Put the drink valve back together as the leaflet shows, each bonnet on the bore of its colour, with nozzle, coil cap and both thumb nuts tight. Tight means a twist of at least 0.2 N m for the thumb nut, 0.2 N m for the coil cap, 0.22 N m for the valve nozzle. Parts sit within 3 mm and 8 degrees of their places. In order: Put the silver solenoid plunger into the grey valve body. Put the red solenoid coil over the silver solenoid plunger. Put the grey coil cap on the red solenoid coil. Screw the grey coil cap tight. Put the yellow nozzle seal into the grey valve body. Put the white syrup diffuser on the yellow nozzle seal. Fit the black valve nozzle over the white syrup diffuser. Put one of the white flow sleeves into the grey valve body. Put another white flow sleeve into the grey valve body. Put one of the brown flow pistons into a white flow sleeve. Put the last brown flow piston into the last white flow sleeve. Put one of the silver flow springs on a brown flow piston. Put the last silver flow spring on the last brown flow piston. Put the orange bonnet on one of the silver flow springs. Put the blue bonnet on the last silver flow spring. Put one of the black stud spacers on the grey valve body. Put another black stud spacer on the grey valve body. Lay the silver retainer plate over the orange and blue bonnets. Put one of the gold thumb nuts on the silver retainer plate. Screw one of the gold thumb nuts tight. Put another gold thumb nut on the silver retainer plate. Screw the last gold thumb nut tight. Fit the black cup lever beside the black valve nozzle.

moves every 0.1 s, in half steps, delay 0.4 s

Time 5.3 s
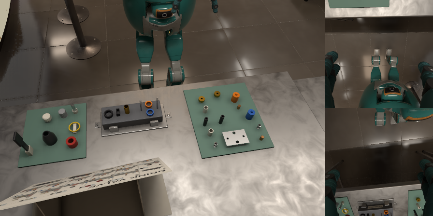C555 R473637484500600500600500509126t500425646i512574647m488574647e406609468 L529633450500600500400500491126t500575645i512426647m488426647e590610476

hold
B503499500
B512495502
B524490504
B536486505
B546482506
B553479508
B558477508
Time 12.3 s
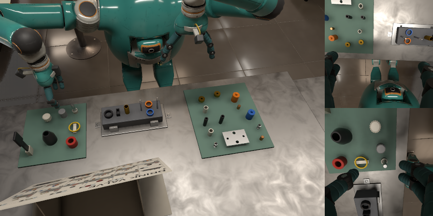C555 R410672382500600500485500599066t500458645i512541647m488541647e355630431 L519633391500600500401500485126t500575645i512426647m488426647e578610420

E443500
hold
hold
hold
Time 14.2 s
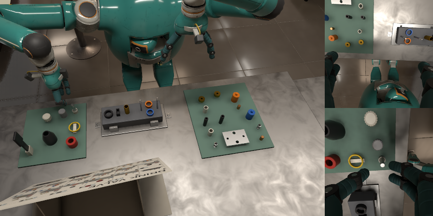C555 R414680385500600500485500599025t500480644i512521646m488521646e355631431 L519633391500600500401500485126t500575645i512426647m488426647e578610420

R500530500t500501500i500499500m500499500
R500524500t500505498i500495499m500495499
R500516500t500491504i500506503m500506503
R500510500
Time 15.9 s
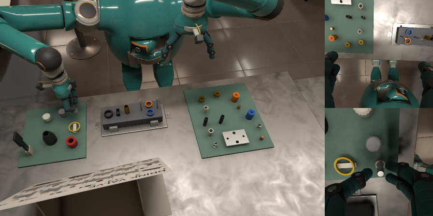C555 R416692386500600500485500599019t500482646i512518647m488518647e355633431 L519633391500600500401500485126t500575645i512426647m488426647e578610420

Rt500506500i500494500m500494500
Rt500501499i500496499m500496499
Rt500504498i500497498m500497498
Rt500507496i500495497m500495497
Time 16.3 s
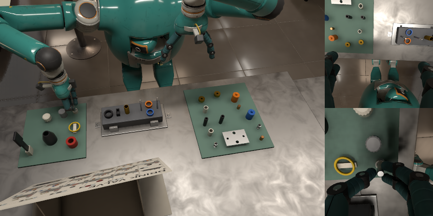C555 R416692386500600500485500599004t500489646i512510647m488510647e355633431 L519633391500600500401500485126t500575645i512426647m488426647e578610420

Rt500508496i500495497m500495497
Rt500508497i500494498m500495498
hold
hold
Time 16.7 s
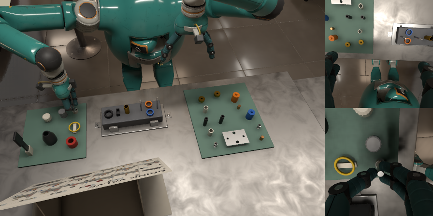C555 R416692386500600500485500599001t500490646i512508647m488508647e355633431 L519633391500600500401500485126t500575645i512426647m488426647e578610420

hold
hold
hold
hold
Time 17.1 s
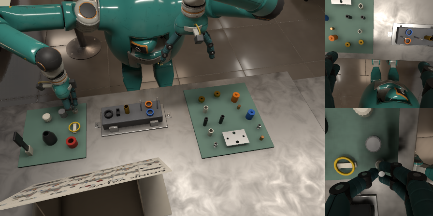C555 R416692386500600500485500599000t500492645i512508647m488507646e355633431 L519633391500600500401500485126t500575645i512426647m488426647e578610420

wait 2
R500496500
R500488500
R500478500
R500470500
R502460499
R505452497
R516454497
R529460495
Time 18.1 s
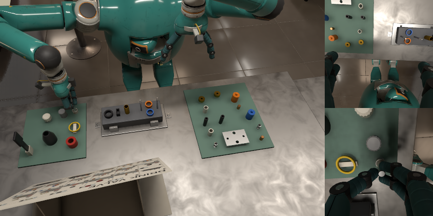C555 R415690386500600500485500599000t500492645i512508647m488507646e355632431 L519633391500600500401500485126t500575645i512426647m488426647e578610420

R541470493501500502500
R548480490
R550484489e533510446
R550486489
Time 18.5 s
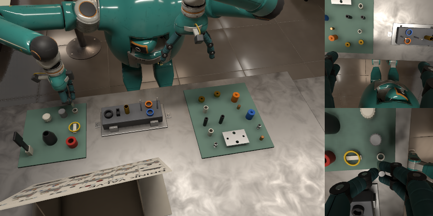C555 R417681386500600500485500599000t500492645i512508647m488507646e356632429 L519633391500600500401500485126t500575645i512426647m488426647e578610420

R549486491
R549486491
R550484489
R550486489e543494461
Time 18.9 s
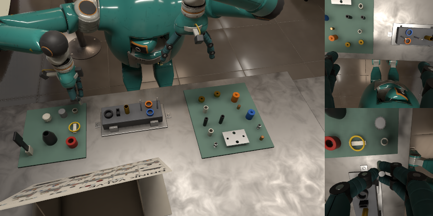C555 R427675384500600500485500599000t500492645i512508647m488507646e362635417 L519633391500600500401500485126t500575645i512426647m488426647e578610420

R550486489e540480469 Le502498504
R550484489e540474473
R551484490e541474475
R551484490
